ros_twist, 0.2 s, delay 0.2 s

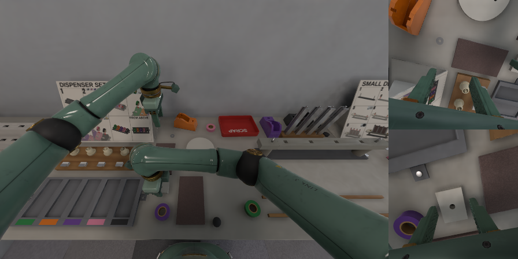R 349 132 24, 0 -1 -100, 100 -2 0, 54. L 575 151 174, 0 0 -100, -100 -1 0, 57. Base. Head 0 47. Camera 164 0 548, 68 0 -73, 0 -100 0

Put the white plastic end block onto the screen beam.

right_twist: {linear: {x: -0.002, y: 0.000, z: 0.000}, angular: {x: 0.00, y: 0.00, z: 0.00}}
right_gripper: {position: 0.054}
left_twist: {linear: {x: 0.000, y: 0.000, z: 0.000}, angular: {x: 0.00, y: 0.00, z: 0.00}}
left_gripper: {position: 0.057}
cmd_vel: {linear: {x: 0.000, y: 0.000}, angular: {z: 0.00}}
head: {pan: 0.00, tilt: 0.00}
